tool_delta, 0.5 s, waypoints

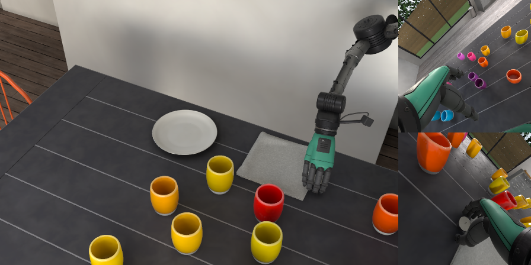R 345 1084 934, 0 100 0, -26 0 -96, 58, tips 15 10 124, 21 83 125, 4 83 125, -12 84 122, -27 86 109. L 683 699 766, 0 100 0, 45 0 89, 96, tips 15 12 123, 21 -106 124, 4 -106 125, -13 -107 122, -28 -104 102. Camera 1858, 0 69 72, 100 0 0

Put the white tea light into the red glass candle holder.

R500500496500500500469t500515500i500486500m500483500r500485500l500485500 L500500500
